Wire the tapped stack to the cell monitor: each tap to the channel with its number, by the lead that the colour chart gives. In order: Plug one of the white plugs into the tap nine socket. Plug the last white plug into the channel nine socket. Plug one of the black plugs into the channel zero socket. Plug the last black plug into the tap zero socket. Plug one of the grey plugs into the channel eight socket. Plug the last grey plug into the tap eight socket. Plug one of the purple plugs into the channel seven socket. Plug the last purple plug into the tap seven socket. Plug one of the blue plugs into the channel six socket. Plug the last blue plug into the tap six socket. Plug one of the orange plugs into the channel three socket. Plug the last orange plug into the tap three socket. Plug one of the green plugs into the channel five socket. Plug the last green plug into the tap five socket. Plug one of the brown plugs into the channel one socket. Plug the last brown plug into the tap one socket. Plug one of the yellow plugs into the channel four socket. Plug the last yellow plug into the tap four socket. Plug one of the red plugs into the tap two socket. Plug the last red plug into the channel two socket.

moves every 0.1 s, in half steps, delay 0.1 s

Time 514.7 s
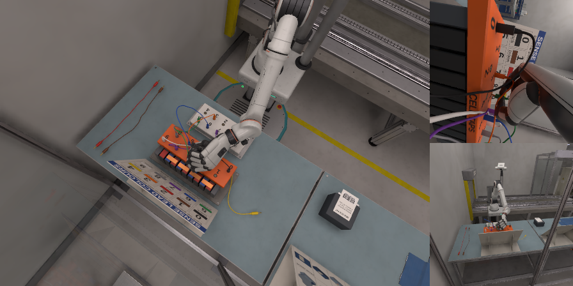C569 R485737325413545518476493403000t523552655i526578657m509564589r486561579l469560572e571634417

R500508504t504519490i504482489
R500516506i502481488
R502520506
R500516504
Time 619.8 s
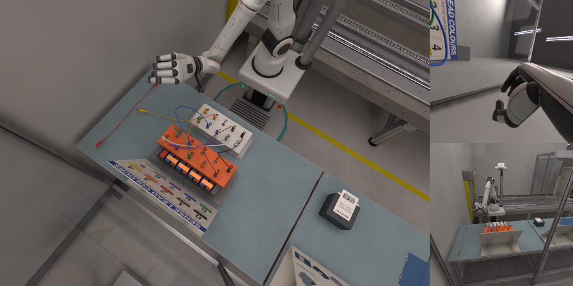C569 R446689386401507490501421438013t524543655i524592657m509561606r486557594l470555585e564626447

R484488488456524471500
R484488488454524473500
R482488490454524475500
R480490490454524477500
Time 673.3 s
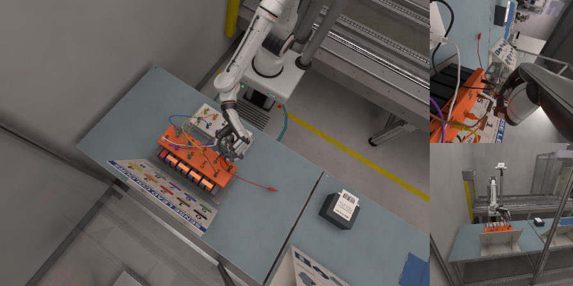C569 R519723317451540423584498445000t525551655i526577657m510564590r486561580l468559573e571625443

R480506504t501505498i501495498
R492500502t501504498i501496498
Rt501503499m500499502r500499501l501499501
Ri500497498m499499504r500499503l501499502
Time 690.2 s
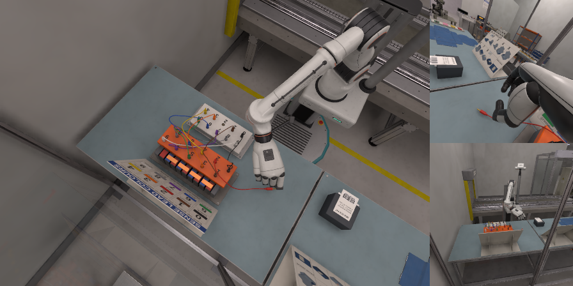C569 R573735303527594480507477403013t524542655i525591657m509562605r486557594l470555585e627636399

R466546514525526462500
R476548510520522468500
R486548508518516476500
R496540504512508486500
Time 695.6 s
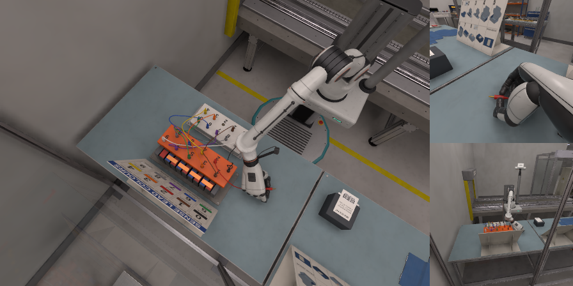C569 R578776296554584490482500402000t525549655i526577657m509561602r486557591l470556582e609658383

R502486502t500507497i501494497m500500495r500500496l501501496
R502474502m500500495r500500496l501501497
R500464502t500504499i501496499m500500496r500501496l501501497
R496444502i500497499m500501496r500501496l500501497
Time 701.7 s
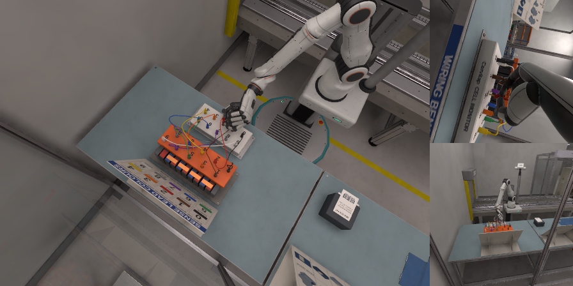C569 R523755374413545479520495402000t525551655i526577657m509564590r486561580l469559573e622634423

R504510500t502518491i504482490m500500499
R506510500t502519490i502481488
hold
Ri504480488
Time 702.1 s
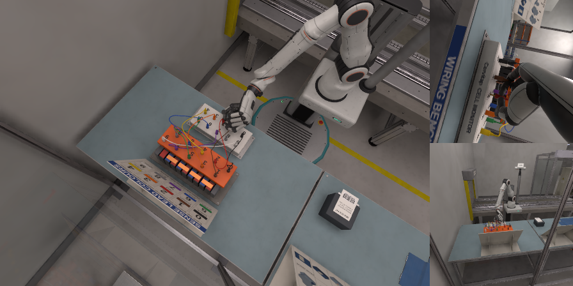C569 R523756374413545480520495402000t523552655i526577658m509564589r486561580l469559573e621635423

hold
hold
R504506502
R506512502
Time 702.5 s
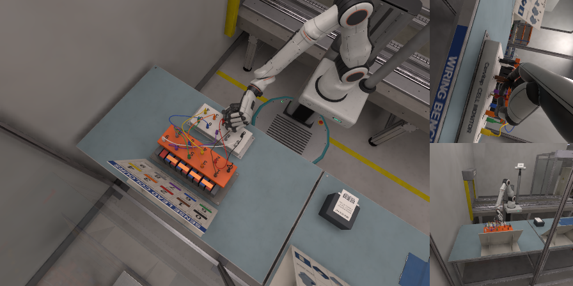C569 R523756373413545480520495402000t523552655i527577658m509564589r486561580l469559573e620635423

R506516504
R506520504
R506524504
R506522502
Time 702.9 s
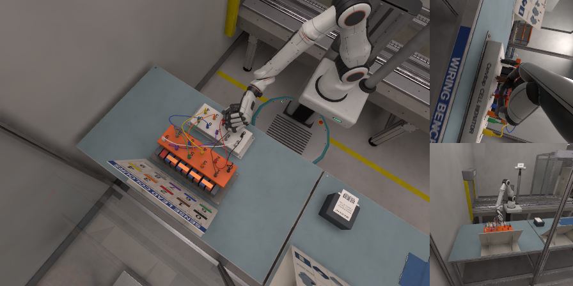C569 R523758374413544480520494402000t523552655i527577658m509564589r486561580l469559573e619636423

R504526502
R504530502
R506530502
hold
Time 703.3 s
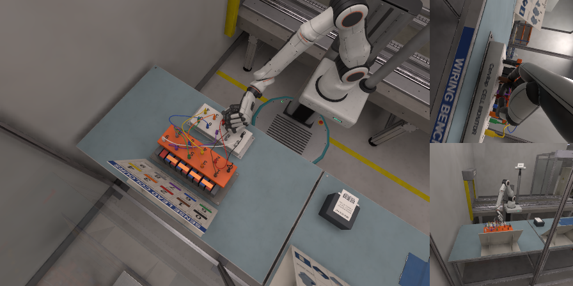C569 R523760374413544480520494402000t520552654i527578658m509564589r486561580l469559573e617637422

hold
hold
R504510502t506516492i503483489m500499502r500500501l500500501
R504500504t505505497i501496494m500499507r499500504l501499502
R504498502t504494500i499509498m500498511r500497510l501498506
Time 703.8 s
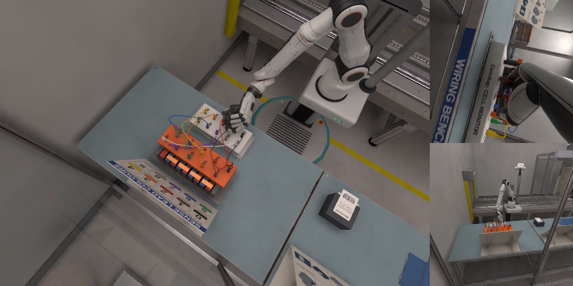C569 R523760374413545480520494402000t520552654i526577658m509564589r486561580l469559573e618637422

Rt504490501i499513499m500500509r500496511l501497510
Rt502489501i498513500m499501511r500498508
Rt500494500i498509500m499500510r500499504l501499505
R504498500t500499500i499505500m499500509r500500502
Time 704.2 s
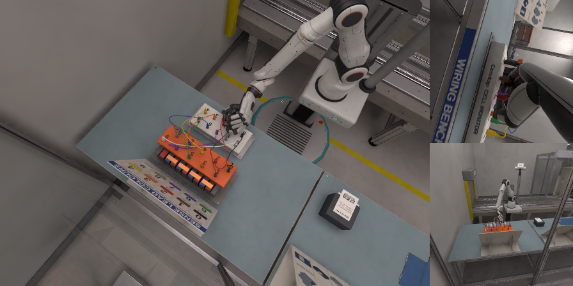C569 R523760374413545480520495402012t525544655i525590656m509562602r486557592l469556582e618637423

hold
Rt500501500i500499500l500500501
Rm500500501
Ri500497500
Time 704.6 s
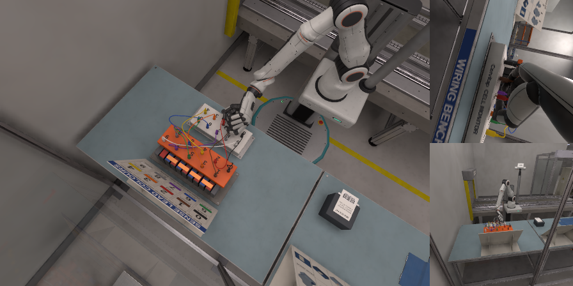C569 R524760374413545480520495402015t525542655i524595657m508562610r486557594l470555584e618637423

Rm500499500
R502496500i500497499m500499499
R502490500m501499498
R500484500m501500498
R498478500i500499500m500500498
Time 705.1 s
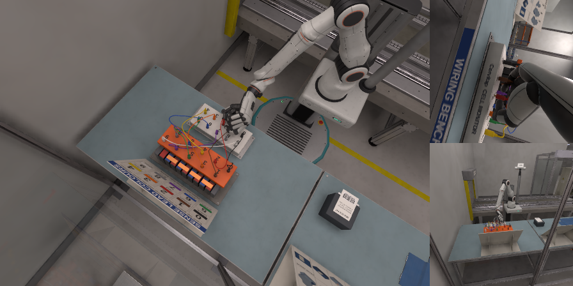C569 R524758374413545479521495402012t525543655i525591656m509561609r486557594l469555585e619636423

R496476500i500499500m500501498
R496480500
R498488498m500501498
R500494500
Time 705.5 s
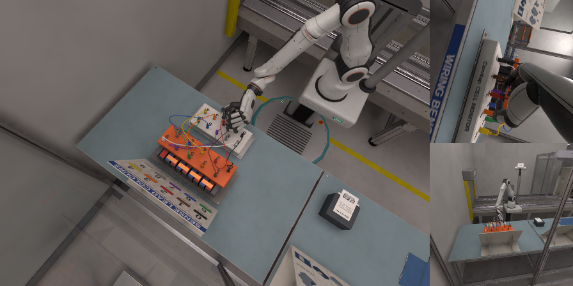C569 R523755374413545479521495402012t525543655i525591656m509562606r486557594l469555585e622634423

R500496500
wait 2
Rt500502500i500498500
Rt500505500i501496500
hold
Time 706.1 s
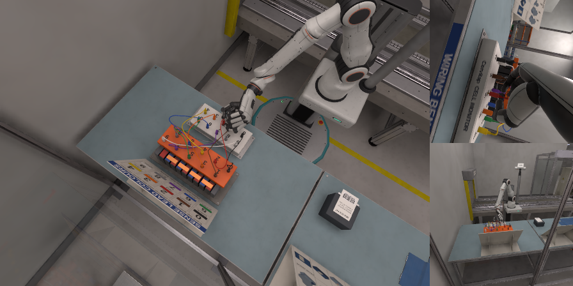C569 R523754374413545479521495402011t525544655i525590656m509562605r486557594l469555585e622634423

Ri501496500
Rt500502500i500496500
Rt500502500i500496500
Rt500503500i500496500
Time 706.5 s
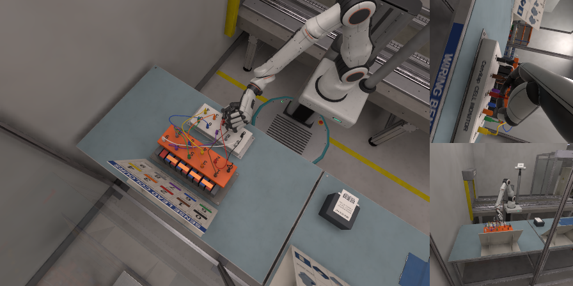C569 R523754374413545479521495402003t525549655i526584656m509562605r486557594l469555585e622634423

Rt499503500i500496500
Rt499504500i500496500
Rt500504500i501495500
Rt500504500i500495500
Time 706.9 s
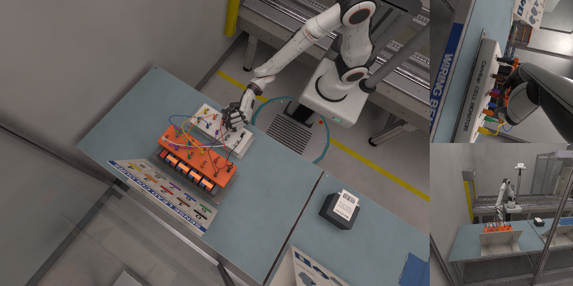C569 R523754374413545479521495402000t524552655i526580657m509562605r486557594l469555585e622634423

Rt500504500i500495500
Rt501502498i501498498
Rt502509495i502492495m500500497r500500497l501500497
Rt503517491i503484491m500499495r500500496l501501496
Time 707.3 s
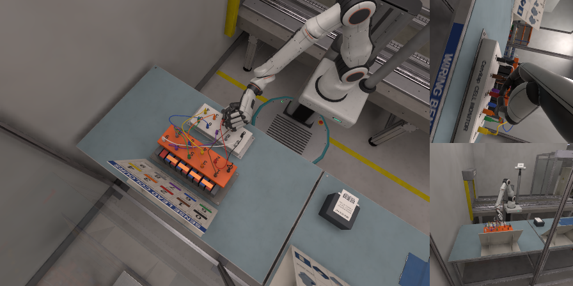C569 R522754374413544479521495402000t524553655i527578656m509562604r486557593l470555584e622634423

Rt503519490i503482490m500500495r500500496
Rt502515493i502485492m500500495r500500496l501501496
Rt502515492m500500496r500500496
Rt502517491i501484490m500500496r500501496l501501497
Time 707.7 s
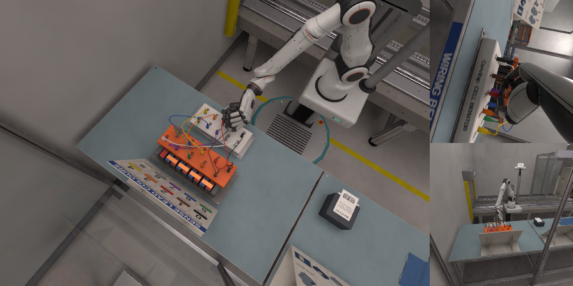C569 R522754373413544479521495402000t525555655i530577658m509562598r486557588l470557579e622634423

Rt502517490i499482488m500500496r500501496l500501497
Rt503517491m500500496r500501496l500501497
Ri503482489m500500496r500501496l500501497
R504502500t504513493i502486492m500501496r500501496l500501497
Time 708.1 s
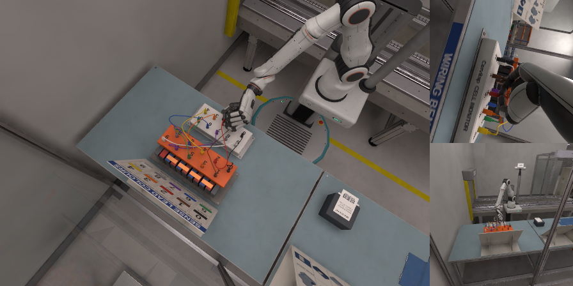C569 R522754374413544479521495402000t523556654i527577657m509562593r486558583l470558575e622634423

R504506500t504514492i503485491r499501497l500501497
R502508500t504516491i503483490m500502498r499502498
R502512500t505517491
R504514502r500502499
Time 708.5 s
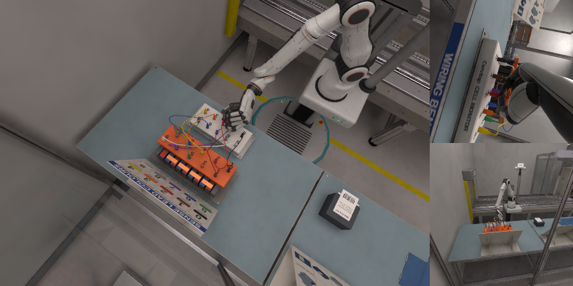C569 R522755374413544479521495402000t522556654i527577657m509564589r486560580l469559572e622634423

R504518502i502482489
R504522502
R504524502
R504524502
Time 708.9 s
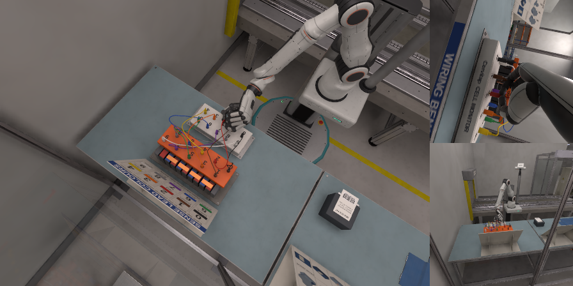C569 R522755373413544479521495402000t521556654i527577657m509564589r486561579l469559572e621635423

hold
hold
hold
R504510502
R504500502t506511494i502489492m500499503r500499502l501499502
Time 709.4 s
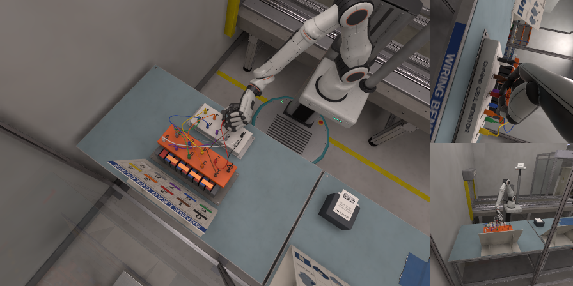C569 R522755373413544479521494402000t520556654i527577657m509564589r486561579l469559572e620635423

R504500502t504498498i499502497m500498510r500498505l501498504
Rt503488501i498512499m500500511r500497512l501498508
Rt503486503i498514501m500499510l501498506
Rt501489502i498513502m499500508l500499503
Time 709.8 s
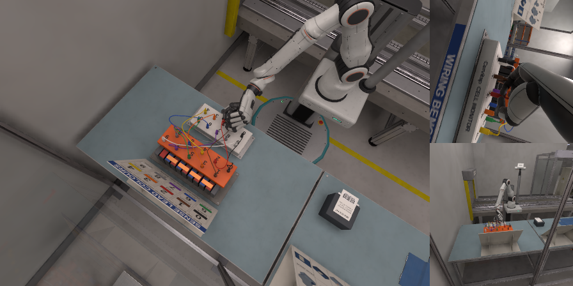C569 R523756374413545479521495402003t524549654i526584655m509563599r486558588l470557578e622635423

Rt500496500i499505501r500500503l500499502
R502498500i500501500r500500503l500500502
Ri500498500l500500502
Rl500500503
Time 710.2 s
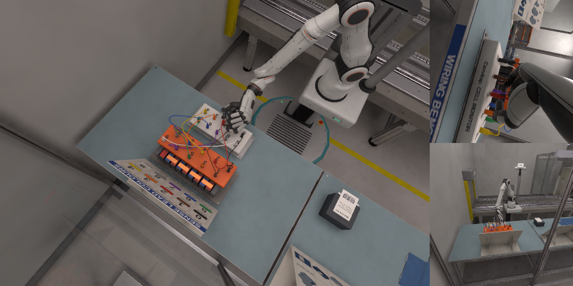C569 R523755374413545479521495402014t524542655i524593657m508562605r486557593l469556582e621635423

hold
Rl501500502
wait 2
R500496502
hold
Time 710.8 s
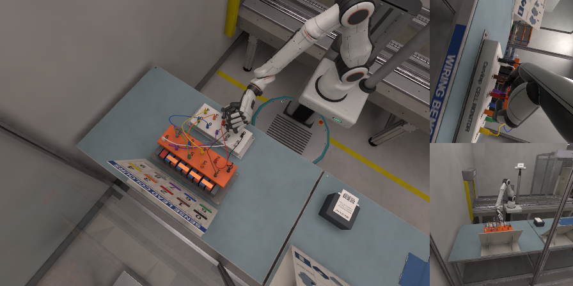C569 R523755374413545479521495402013t524542655i524592657m508562605r486557594l470556584e622634423

R500496502
R500496500
R500496500
hold
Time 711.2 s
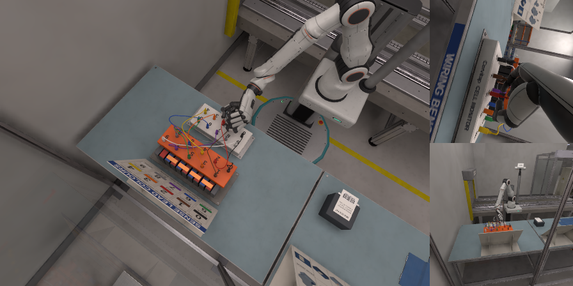C569 R522755374413545479521495402013t524542655i524592657m508562605r486557594l470556584e622634423

hold
Rt500504500i501494500
hold
Rt500504500i500494500
Rt500503500i500494500
Ri500494500
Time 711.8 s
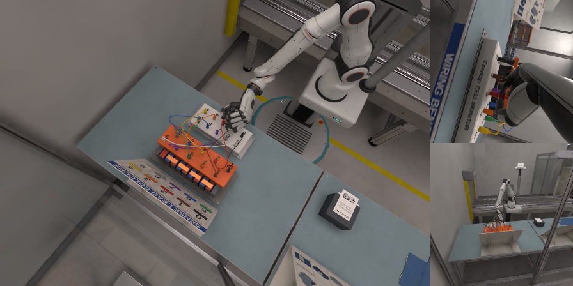C569 R522755374413544479521495402007t524546655i525586657m508562605r486557594l470556584e622634423

Rt500503500i501494499
Rt500504500i501494499
Ri501494499
Rt500504500i500494500
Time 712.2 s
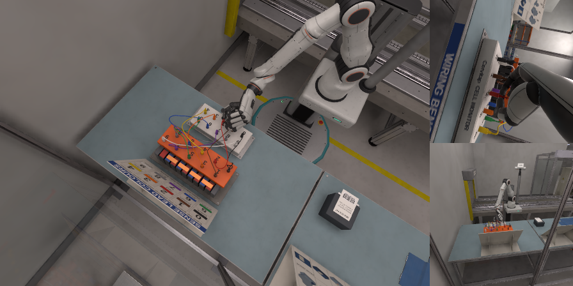C569 R522755374413545479521495402000t524550655i526579657m509562605r486557594l470556584e622634423

Rt500504500i500498500
Rt500505499i500500499
Rt500500499i500498499
Rt501506496i501491496m500500498r500500498l500500498
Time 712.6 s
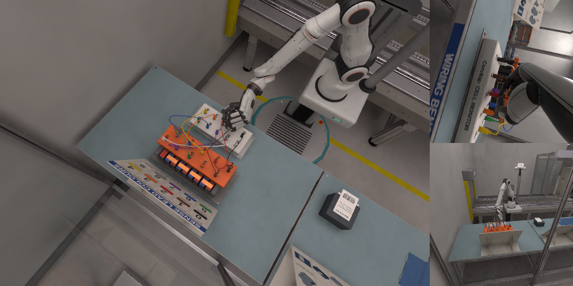C569 R522755374413545479521495402000t524554655i526578657m509562606r486557594l470556584e622634423

Rt502512493i503485492m500499495r500500496l500500496
Rt503518491i504482489r500500496l501501496
Ri504482489m500500495r500500496l501501496
Rm500500495r500500496l501501497
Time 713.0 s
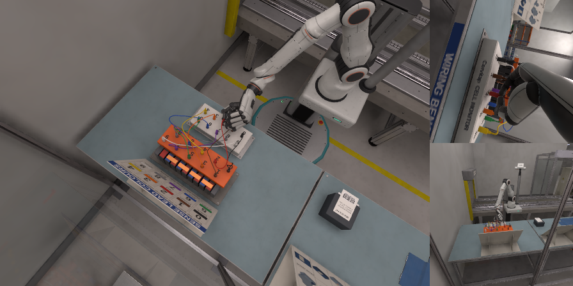C569 R522754374413544479520495402000t524553655i527576657m509561601r486557591l470556581e622634423

Rt502514493i503485492m500500496r500500496l500501497
Rt501510495i502489494m500500496r500501496l500501497
Rt501509496i502490495m500500496r499501496l500501497
Rm500500496r499501496l500501497
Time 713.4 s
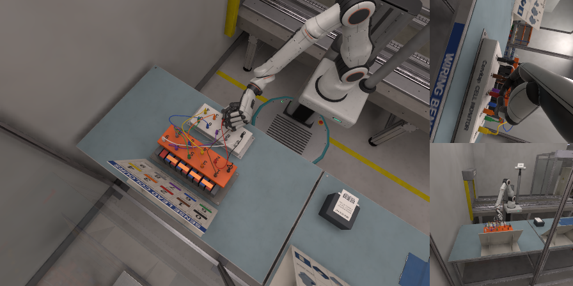C569 R522754374413544479521495402000t524553655i526576658m509562596r486558586l470558577e622634423

R502502502t501510495m500500496r500501496l500501497
R502504502t502512494i503488493m500501497r500501497
R502508502t502514493i503486492m500502498r500502498
R502512502t502515492i502484490m500502498
